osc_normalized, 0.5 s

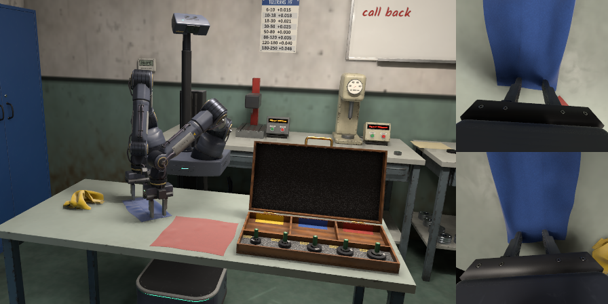R 417 -80 14, 1 -2 -100, 70 -72 2, 42. L 572 72 15, 1 -1 -100, -70 71 -2, 42. Base. Camera 1917 612 636, -95 -18 -24, -20 98 3

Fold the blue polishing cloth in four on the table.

[0.001, 0.000, -0.004, 0.009, 0.001, 0.002, 0.34, 0.004, 0.002, -0.005, 0.001, -0.011, 0.001, 0.34, 0.000, 0.000, 0.000]
